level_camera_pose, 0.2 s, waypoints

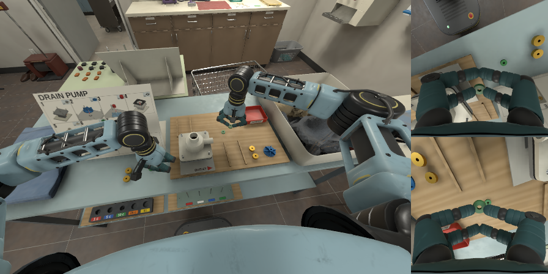R 114 474 406, 0 100 0, -98 0 22, 10, tips 19 -13 108, 19 13 108, -19 6 108, -19 -6 108. L -171 477 206, 1 100 1, -98 1 22, 0, tips 19 5 108, 19 -7 108, -19 -13 107, -19 14 107. Base. Head -9 54. Camera 583, 0 82 58, 100 0 0
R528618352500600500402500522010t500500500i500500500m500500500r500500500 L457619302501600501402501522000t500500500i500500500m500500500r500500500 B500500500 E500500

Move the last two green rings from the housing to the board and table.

R542626355500600500400500503000t500502499i500497498m500497498r500503498 L448628298500600500400500502000t500499499i500503498m500501499r500499499
